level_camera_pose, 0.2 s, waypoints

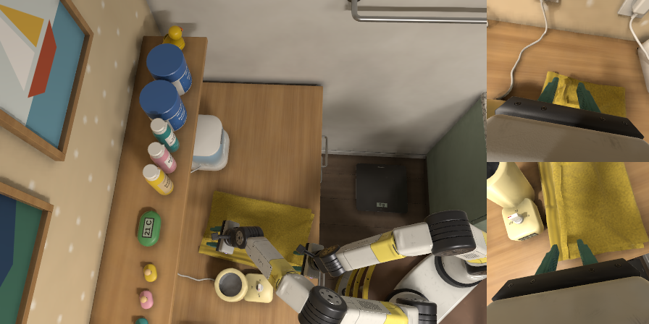R 63 1570 154, -42 90 10, 23 0 97, 44. L -247 1570 244, -59 80 13, 23 0 97, 44. Camera 2526, -8 94 32, 100 8 0
R516893289458590510523500597044 L438892311441580513523500597044

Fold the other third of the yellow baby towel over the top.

R515893289461591512530500595055 L439892311445582517530500595054
